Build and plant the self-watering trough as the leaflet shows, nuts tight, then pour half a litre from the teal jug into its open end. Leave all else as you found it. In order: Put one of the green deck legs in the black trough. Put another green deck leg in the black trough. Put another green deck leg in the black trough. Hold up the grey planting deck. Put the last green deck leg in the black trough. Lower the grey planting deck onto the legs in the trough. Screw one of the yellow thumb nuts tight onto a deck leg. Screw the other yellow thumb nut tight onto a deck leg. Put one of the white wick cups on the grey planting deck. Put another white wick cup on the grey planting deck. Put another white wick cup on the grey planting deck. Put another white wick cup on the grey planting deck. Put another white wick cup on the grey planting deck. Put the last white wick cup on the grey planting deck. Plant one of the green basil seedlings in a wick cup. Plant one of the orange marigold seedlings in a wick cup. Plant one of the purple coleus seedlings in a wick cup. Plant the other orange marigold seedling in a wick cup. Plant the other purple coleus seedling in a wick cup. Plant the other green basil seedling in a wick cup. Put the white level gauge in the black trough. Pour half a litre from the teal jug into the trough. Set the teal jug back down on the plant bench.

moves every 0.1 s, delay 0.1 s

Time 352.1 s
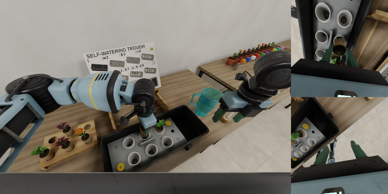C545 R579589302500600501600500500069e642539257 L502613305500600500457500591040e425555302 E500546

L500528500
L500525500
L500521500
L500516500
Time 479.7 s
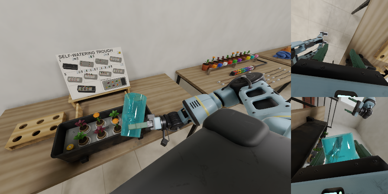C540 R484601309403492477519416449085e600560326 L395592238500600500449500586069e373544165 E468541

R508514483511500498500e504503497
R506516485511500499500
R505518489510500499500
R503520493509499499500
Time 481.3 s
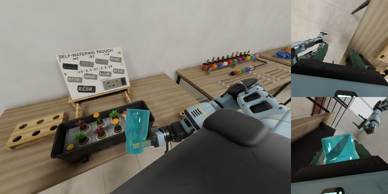C540 R488614301403500476517431430085e600565325 L395592238500600500449500586069e373544165 E468541

hold
hold
hold
hold
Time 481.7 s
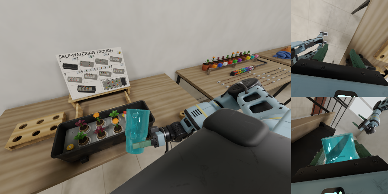C540 R488614301403500476517431430085e600565325 L395592238500600500449500586069e373544165 E468541

hold
hold
hold
hold
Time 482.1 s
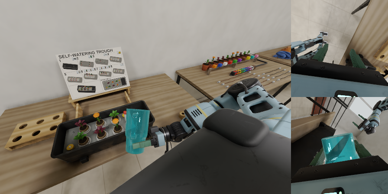C540 R488614301403500476517431430085e600565325 L395592238500600500449500586069e373544165 E468541

hold
R501501500503500500500
R502502500505500500500
R503502501506500499500
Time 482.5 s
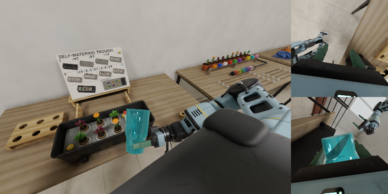C540 R488615301403501476517433428085e601565325 L395592238500600500449500586069e373544165 E468541

R503502501507500499500
R504503501508500499500
R505504501509500499500
R506504501511500499500
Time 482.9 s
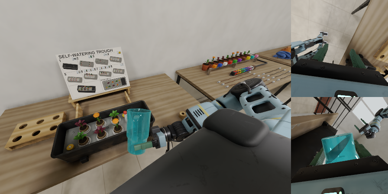C540 R490616301403505476516441421085e602565324 L395592238500600500449500586069e373544165 E468541

R507504502513500499500
R508505502513500499500
R508505502513500499500
R509506502514500499500
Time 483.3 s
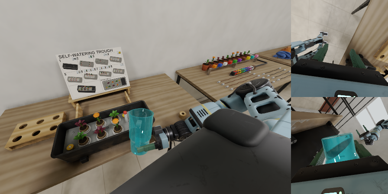C540 R493618302403511478515456411085e606564322 L395592238500600500449500586069e373544165 E468541

R510507503514500498500
R510508504514500498500
R511507504514500499500
R513507505514502499500
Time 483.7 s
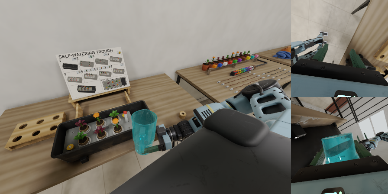C540 R497622304403518481514475404085e610563319 L395592238500600500449500586069e373544165 E468541

R515506507513503498500
R519505509510507498500
R522503512507510498500
R523501513504513499500
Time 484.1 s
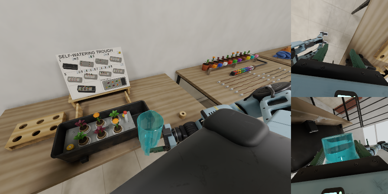C540 R505624307403523492506492401085e616562314 L395592238500600500449500586069e373544165 E468541

R522499513502514500500
R521500513502514500500
R521500512502514500500
R521500512501514499500
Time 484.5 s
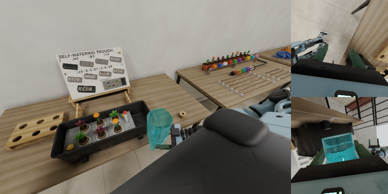C540 R514624313404524512486496401085e623560307 L395592238500600500449500586069e373544165 E468541

R522500513501514499500
R523500513501514499500
R524500513501515500500
R523499513502515500500
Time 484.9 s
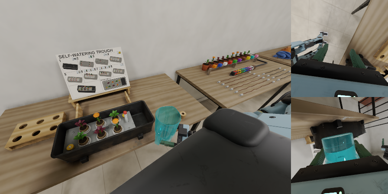C540 R524624318409525533465498406085e628556302 L395592238500600500449500586069e373544165 E468541

R521500513502514499500
R519499516501514499500
R516499518500514500500
R512499521500514501500
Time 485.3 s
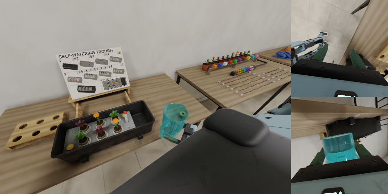C540 R533624325418525552446500416085e630554299 L395592238500600500449500586069e373544165 E468541

R508499523501514500500
R506499525501514500500
R504499525500515500500
R504500526500515500500
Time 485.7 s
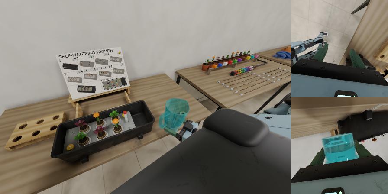C540 R536624335431524568430500429085e629556301 L395592238499600500449500586069e373544165 E468541

R505500525500514500500
R506500524500514500500
R506500524500514500500
R506499524500514500500e489507512
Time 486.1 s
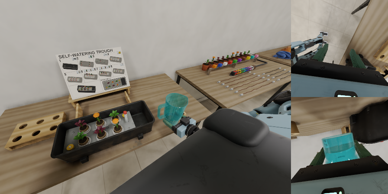C540 R538624346447524581416500445085e625559304 L395592238499600500449500586069e373544165 E468541

R505498524500514500500
R505499526501515500500
R503500528501515500500
R499503531500513500500
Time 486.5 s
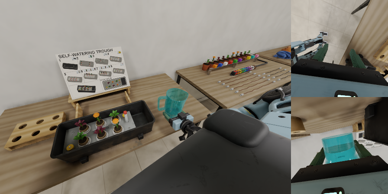C540 R541624356466524591406500465085e621562309 L395591238499600500449500586069e373544164 E468541

R495504533500511500500
R493504532500509500500
R493505529500508500500
R494505526500508500500
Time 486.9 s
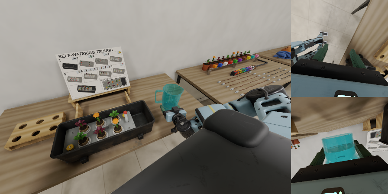C540 R539626370481524595402500480085e613566316 L395591238499600500449500586069e373544164 E468541

R494506524500507500500
R495507522500505500500
R496509519500504500500
R498512513500503500500
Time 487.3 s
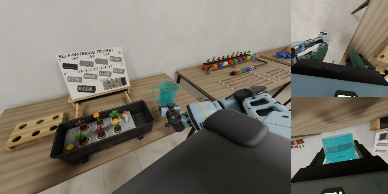C540 R537629381490524596401500489085e605570320 L395591238499600500449500586069e373544164 E468541

R499514508e488505504
R499513505
R500511504
R500512502
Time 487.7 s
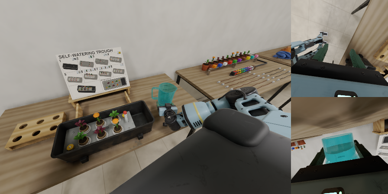C540 R536635385491524597400500491085e600573323 L395592238499600500449500586069e373544165 E468541

R499507502
R499503501
hold
hold
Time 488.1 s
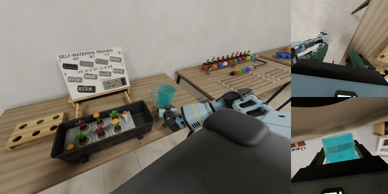C540 R535638385491524597400500491085e599575323 L395592238500600500449500586069e373544165 E468541

hold
hold
hold
hold
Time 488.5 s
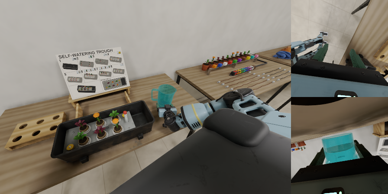C540 R536638385491524597400500491085e599575323 L395592238499600500449500586069e373544165 E468541

hold
hold
hold
hold
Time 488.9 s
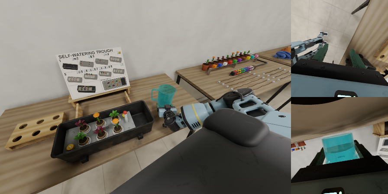C540 R536638385491524597400500491085e599575323 L395592238499600500449500586069e373544165 E468541

hold
hold
R499502501500500499500
R499504501500501498500
